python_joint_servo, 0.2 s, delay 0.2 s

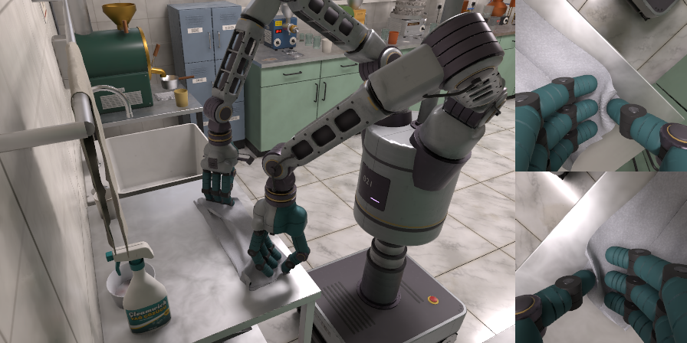R joints -3 47 -12 103 -24 31 -31, 663 -245 889, -1 -1 -100, 69 72 -1, 12, tips 0 -23 232, 37 18 235, 0 17 235, -37 17 234. L joints 19 51 27 108 -65 46 7, 639 155 889, -1 1 -100, -68 73 1, 11, tips 0 23 232, 37 -17 234, 0 -17 235, -37 -18 234. Torso joints 177. Camera 1034 856 1695, -36 -78 -52, -91 42 0
right.servo_j([-0.045, 0.819, -0.205, 1.804, -0.415, 0.540, -0.540])
right.gripper.move(0.012)
right.move_thumb(0.000, -0.023, 0.232)
right.move_index(0.037, 0.018, 0.235)
right.move_middle(0.000, 0.017, 0.235)
right.move_ring(-0.037, 0.017, 0.234)
left.servo_j([0.335, 0.894, 0.466, 1.878, -1.139, 0.811, 0.127])
left.gripper.move(0.011)
left.move_thumb(0.000, 0.023, 0.232)
left.move_index(0.037, -0.017, 0.234)
left.move_middle(0.000, -0.017, 0.235)
left.move_ring(-0.037, -0.018, 0.234)
torso.move(0.177)

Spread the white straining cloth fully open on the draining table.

right.servo_j([-0.045, 0.827, -0.202, 1.796, -0.413, 0.540, -0.538])
right.gripper.move(0.000)
right.move_thumb(0.000, -0.016, 0.232)
right.move_index(0.037, 0.010, 0.235)
right.move_middle(0.000, 0.009, 0.235)
right.move_ring(-0.037, 0.010, 0.234)
left.servo_j([0.332, 0.903, 0.464, 1.869, -1.138, 0.810, 0.127])
left.gripper.move(0.000)
left.move_thumb(0.000, 0.016, 0.231)
left.move_index(0.037, -0.009, 0.234)
left.move_middle(0.000, -0.009, 0.235)
left.move_ring(-0.037, -0.011, 0.234)
